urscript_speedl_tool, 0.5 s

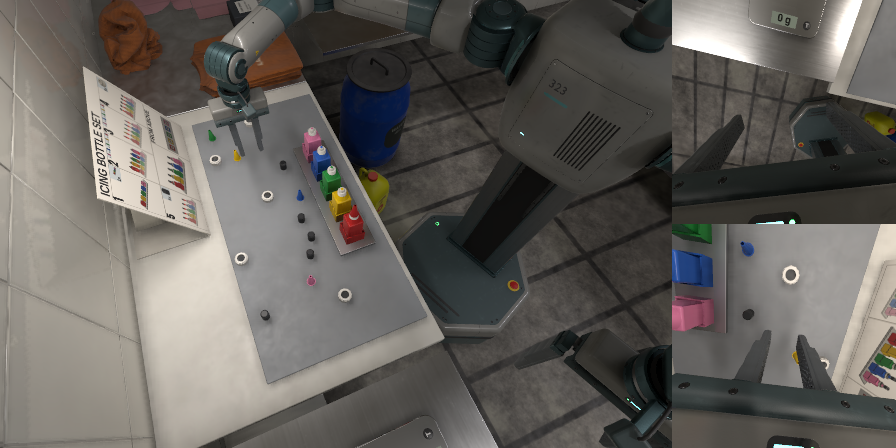R -216 760 660, 1 100 -1, -93 1 -38, 40. L 342 579 40, 0 100 0, -69 0 73, 128. Base. Camera 876, 2 87 49, 100 -2 0

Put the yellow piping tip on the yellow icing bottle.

speedl(in_tool([-0.096, 0.056, 0.064, 0.00, 0.00, 0.00]), a=5) # right
rq_move(176) # right
speedl(in_tool([0.000, 0.001, 0.000, 0.00, 0.00, 0.00]), a=5) # left
rq_move(0) # left
set_base([0.000, 0.000, 0.000])
